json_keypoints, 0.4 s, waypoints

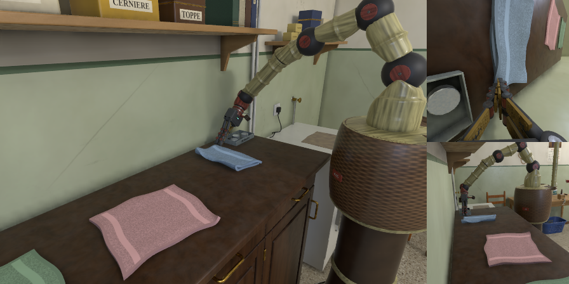R 607 -381 27, 53 43 -73, 53 50 68, 0. Camera 736 819 493, -7 -93 -36, -100 8 -1
{"arm": {"points": [543.9, -433.1, 114.8, 602.1, -386.4, 20.3, 612.8, -376.4, 33.9]}}

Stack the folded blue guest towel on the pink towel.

{"arm": {"points": [542.3, -432.7, 134.8, 596.5, -389.8, 35.2, 615.2, -372.4, 59.0]}}
